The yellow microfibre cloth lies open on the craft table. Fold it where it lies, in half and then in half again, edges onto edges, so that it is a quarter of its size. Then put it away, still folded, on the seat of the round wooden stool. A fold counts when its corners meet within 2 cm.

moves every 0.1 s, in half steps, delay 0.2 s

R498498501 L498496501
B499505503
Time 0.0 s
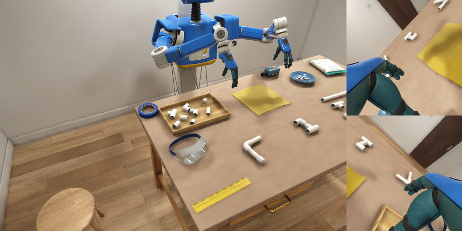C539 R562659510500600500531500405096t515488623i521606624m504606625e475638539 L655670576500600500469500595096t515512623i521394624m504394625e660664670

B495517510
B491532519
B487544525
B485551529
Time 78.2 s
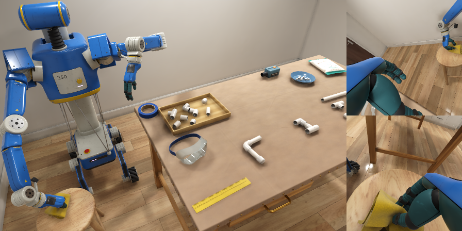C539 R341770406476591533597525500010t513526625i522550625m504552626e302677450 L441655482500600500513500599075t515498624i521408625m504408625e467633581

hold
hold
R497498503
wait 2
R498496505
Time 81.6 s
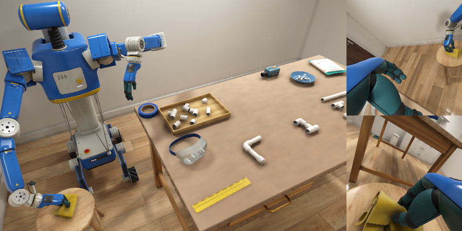C539 R348772406517596524598483501009t514527625i521551626m503552627e292683451 L441655482500600500513500599075t515498624i521408625m504408625e467632581

Rt502521494i497488495
R501496502498500501500
R506502498489502506500
R511510494480502509500
R513514494476502515500
R513514494474502517500
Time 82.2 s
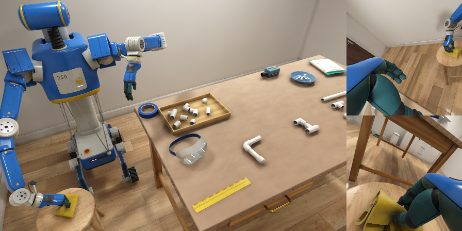C539 R349772406515597521599484501009t514527625i522551626m502552627e290681451 L441655482500600500513500599075t515498624i521408625m504408625e467632581

R511510494478502516500
R507508495482502515500
R503504497m502491496
R500502500497500503500
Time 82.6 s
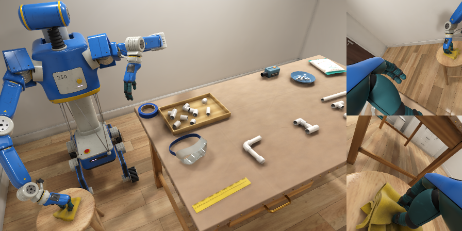C539 R351776404504600505600496501009t513527625i522550626m503551627e288676448 L441655482500600500513500599075t515498624i521408625m504408625e467632581

hold
hold
R505498502500506500500
R509498501500510500500
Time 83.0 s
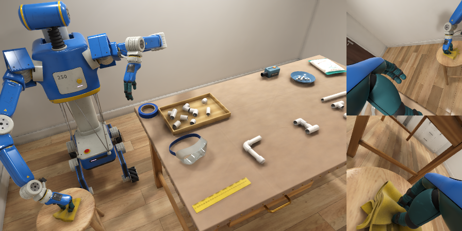C539 R352776403500600500600500501009t514527626i522550625m503551627e289675447 L441655482500600500513500599075t515498624i521408625m504408625e467632581

R511498502500512500500
R511500502500510500500
R507500502500506500500
hold
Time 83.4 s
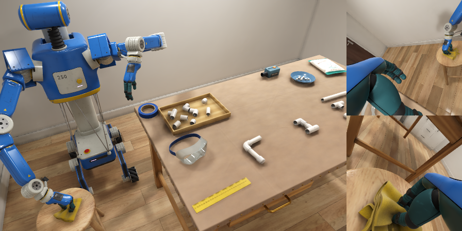C539 R353776403500600500600500495009t513527626i522550625m504551627e289674447 L441655482500600500513500599075t515498624i521408625m504408625e467633581

R499498503
hold
hold
Rm501492496
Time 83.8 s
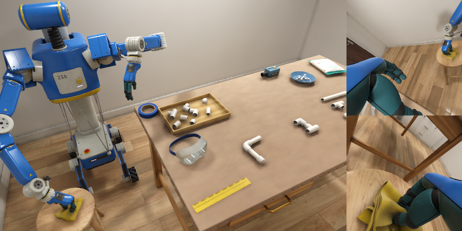C539 R354776403500600500600500492009t513527626i522550625m504551627e289673447 L441655482500600500513500599075t515498624i521408625m504408625e467633581

R500496500t503513497i499499499m500501498
Rt502498499i500518502m500514500
R498494501t502487499i500527501m500528498
Rt502484499i499527499m501526498
R498494501t501485499i499524496m501522497
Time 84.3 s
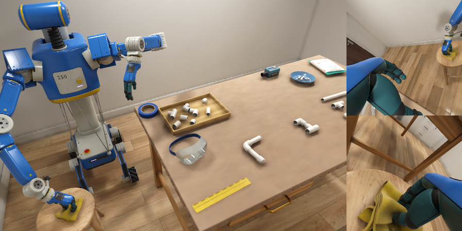C539 R354776403500600500600500492017t514526625i521558627m503559627e289673447 L441655482500600500513500599075t515498624i521408625m504408625e467633581

Rt500494499i499513497m501509499
R500494500t500498500i500503500m500502500
R501494502
R501492502
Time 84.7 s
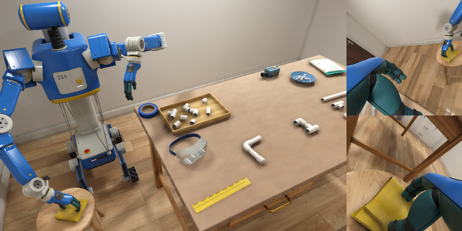C539 R354776403500600500600500492057t515512624i520585624m504583625e289672446 L441655482500600500513500599075t515498624i521408625m504408625e467633581

R498482501t500501500i500498500
R498468501
R498442501
R496418501
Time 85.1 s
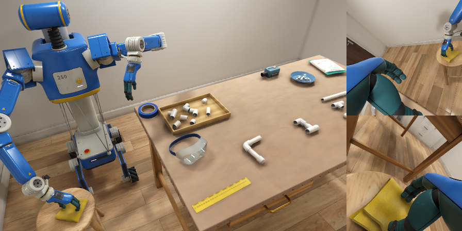C539 R354773403500600500600500492055t515512624i521582625m504582625e288671446 L441655482500600500513500599075t515498624i521408625m504408625e467632581

R485404501
R472406504
R448420503
R428440506
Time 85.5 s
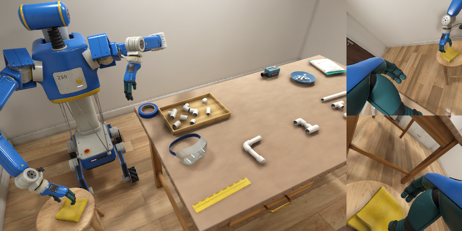C539 R352754403500600499600500492054t515512624i521581625m504582625e280652442 L441655482500600500513500599075t515498624i521408625m504408625e467632581

R420456507
R424464505
R436472505
R449478505
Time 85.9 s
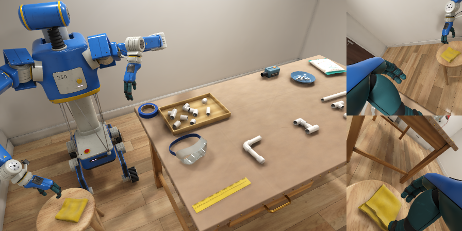C539 R338745404500600500600500492054t515512624i521581625m504582625e269643443 L440655482500600500513500599075t515498624i521408625m504408625e467632581

R470486504
hold
hold
hold
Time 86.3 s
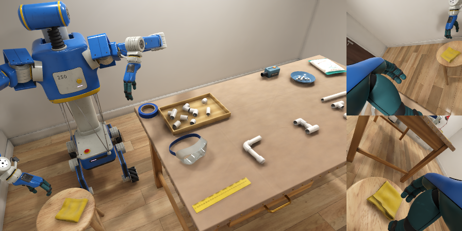C539 R329742405500600500600500492054t515512624i521581625m504582625e260639446 L440655482500600500513500599075t515498624i521408625m504408625e467633581

hold
R521518499500502500500
R545540495500504500500
R559554494500504500500
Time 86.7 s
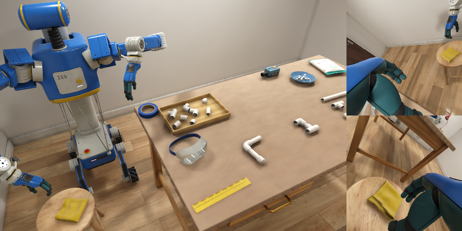C539 R330742405500600500600500492054t515512624i521581625m504582625e260639446 L440655482500600500513500599075t515498624i521408625m504408625e467633581

R565558492500504500500
R564558495
R564558495497504499500
R560558496497504499500
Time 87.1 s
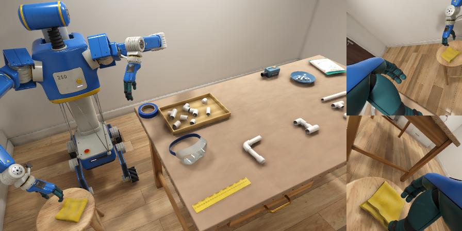C539 R344755403500600501599500489054t515512624i521581625m504582625e275651442 L440655482500600500513500599075t515498624i521408625m504408625e467633581

R554556496498504501500
R539554497
R523550498
R508542499
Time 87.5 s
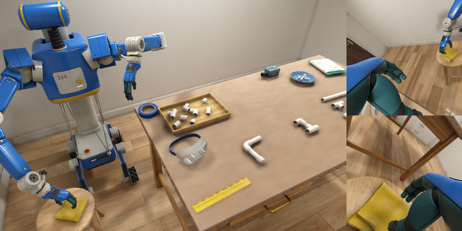C539 R355768402499600500599501487054t515512624i521581625m504582625e288664444 L441655482500600500513500599075t515498624i521408625m504408625e467632581

R504530499499502498500
R498514501
hold
R492496503
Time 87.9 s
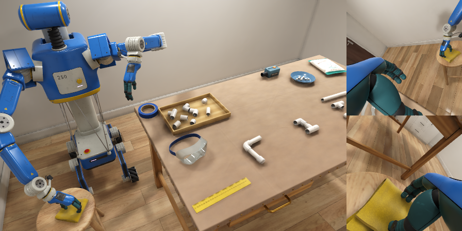C539 R357775402500600500599500486054t515512624i521581625m504582625e291671446 L441655482500600500513500599075t515498624i521408625m504408625e467632581

R491498503500502500500
R488498502500504500500
R491496503
R492496503500502500500
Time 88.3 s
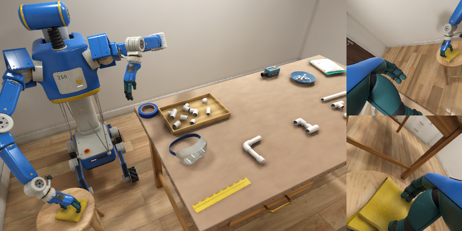C539 R356775402500600500599500485054t515512624i521581625m504582625e290672446 L441655482500600500513500599075t515498624i521408625m504408625e467632581

hold
hold
hold
R500500500
R502502499
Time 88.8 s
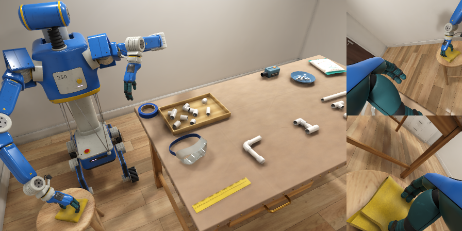C539 R354775402500600500599500484054t515512624i521581625m504582625e289671446 L441655482500600500513500599075t515498624i521408625m504408625e467632581

R501502502
R496500501
R492500503
R491498503500502500500
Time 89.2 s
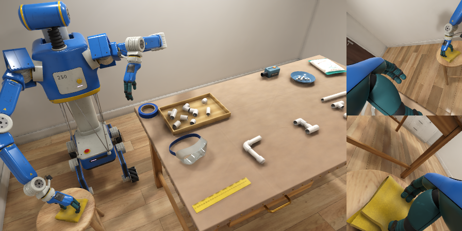C539 R355776402500600500599500484054t515512624i521581625m504582625e289672446 L441655482500600500513500599075t515498624i521408625m504408625e467632581

R491498503
R491498503500502500500
R492498503
hold
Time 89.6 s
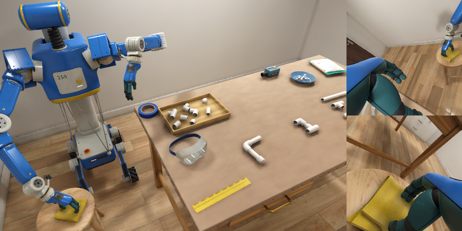C539 R353776403500600500599500483054t515512624i521581625m504582625e288671446 L441655482500600500513500599075t515498624i521408625m504408625e467632581

hold
hold
R503486503499500503500
R509476507501500508500
R519474517502500512500
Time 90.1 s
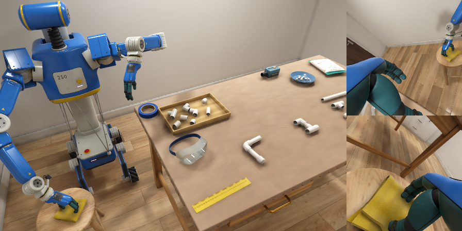C539 R353776403500600500599500483054t515512624i521581625m504582625e287671446 L441655482500600500513500599075t515498624i521408625m504408625e467633581

R529480524502500512500
R531490527502500512500
R526500525501500510500
R515508518
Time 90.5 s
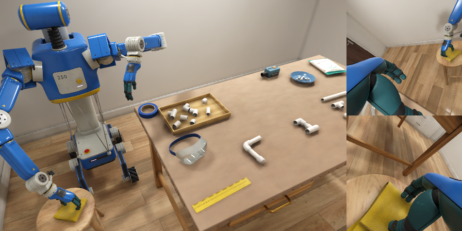C539 R356772406493600501598507483054t515512624i521581625m504582625e293663444 L441655482500600500513500599075t515498624i521408625m504408625e467633581

R505512509501500502500
R497512503
R497508503
R494504502
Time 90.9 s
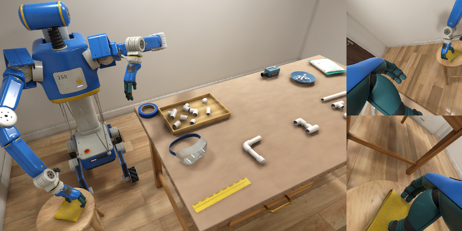C539 R360774409488599502598512483054t515512624i521581625m504582625e299662444 L441655482500600500513500599075t515498624i521408625m504408625e467632581

R494500502
R492498503
R491496503
R489496504
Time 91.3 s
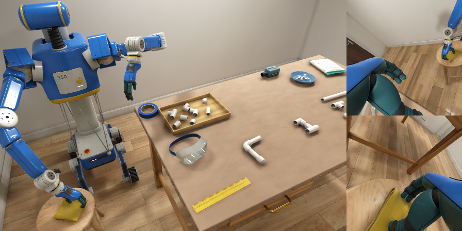C539 R359776410488599502598512483054t515512624i521581625m504582625e299663444 L441655482500600500513500599075t515498624i521408625m504408625e467632581

R491498503
hold
hold
hold
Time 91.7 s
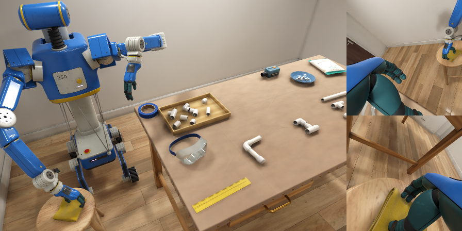C539 R357776410488599502598512483054t515512624i521581625m504582625e297662444 L441655482500600500513500599075t515498624i521408625m504408625e467632581

R492496494502496493500
R483494489506490487500
R475494483508486480500
R474494481509482476500
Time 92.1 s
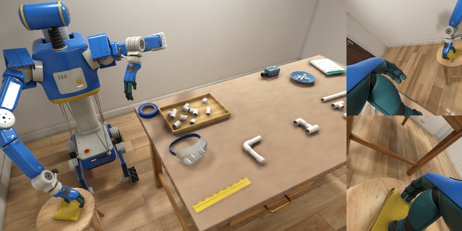C539 R356775409491600503598510485054t515512624i521581625m504582625e295663444 L441655482500600500513500599075t515498624i521408625m504408625e467632581

R476496479509482476500
R479496482505484479500
R487500488497490492500
R495504491489496506500
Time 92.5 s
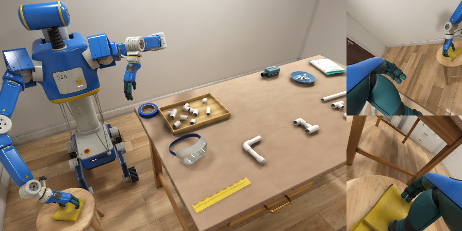C539 R352775405507599509600493499054t515512624i521581625m504582625e287676448 L440655482500600500513500599075t515498624i521408625m504408625e467632581

R502506493486500513500
R505506496488500513500
R504502499492500507500
hold
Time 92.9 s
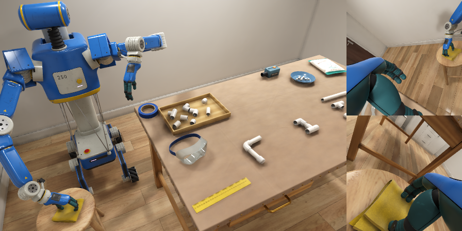C539 R351776403502600502600498501054t515512624i521581625m504582625e288676448 L441655482500600500513500599075t515498624i521408625m504408625e467632581

hold
Ri501500501
R498494501500502500500m500499501
R496476501499506498500
R494454502501508496500
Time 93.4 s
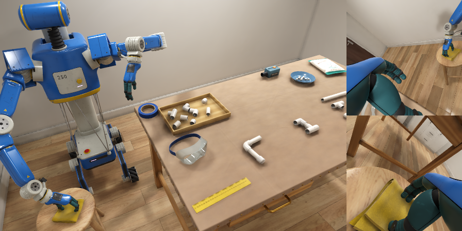C539 R352777403500600500600500501054t515512624i521581625m504582625e289674447 L441655482500600500513500599075t515498624i521408625m504408625e467632581

R484432510501512496500
R474426517501516496500
R466440529497522492500m500501499
R459464540496528489500
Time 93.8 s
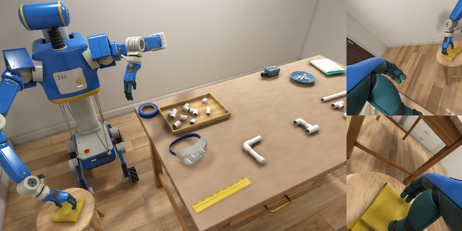C539 R350769404502600500600498495054t515512624i522581626m504581626e282666444 L441655482500600500513500599075t515498624i521408625m504408625e467633581

R446478553496530489500
R437484562498530488500
R432486566496532489500
R434486565495532487500
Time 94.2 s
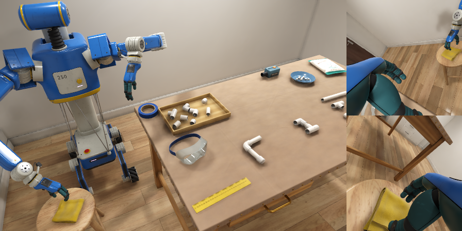C539 R342760411508600496597491476054t515512624i522581626m504582625e265655445 L441655482500600500513500599075t515498624i521408625m504408625e467633581

R436486565495530487500e404516559
R437488562496530489500
R445486555497526491500
R448490552497524491500
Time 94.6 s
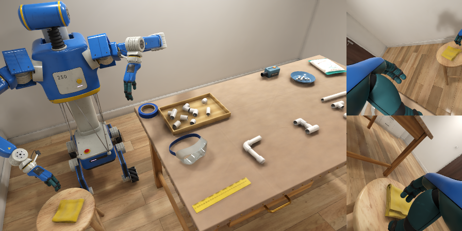C539 R327757426516598489586481453054t515512624i522581626m504582625e239656459 L440655482500600500513500599075t515498624i521408625m504408625e467633581

R458490544497520492500
R466492535498516494500
R483494519497508497500
hold
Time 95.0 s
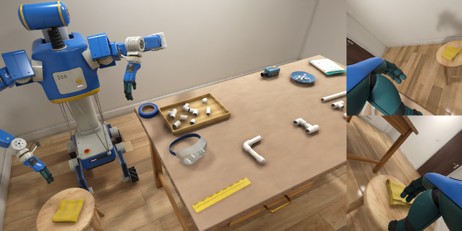C539 R318755436519597485577476441054t515512624i522581626m504582625e231657467 L440655482500600500513500599075t515498624i521408625m504408625e467633581

R501498502
hold
R498498501
hold
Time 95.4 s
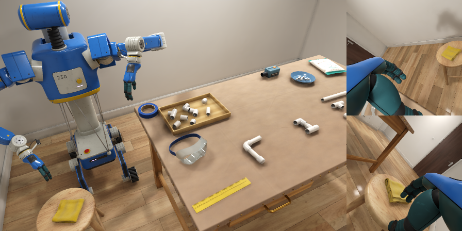C539 R316754438520597483574474438054t515512624i522581626m504582625e228657469 L440655482500600500513500599075t515498624i521408625m504408625e467633581

R498500501
hold
R500500500
hold
hold
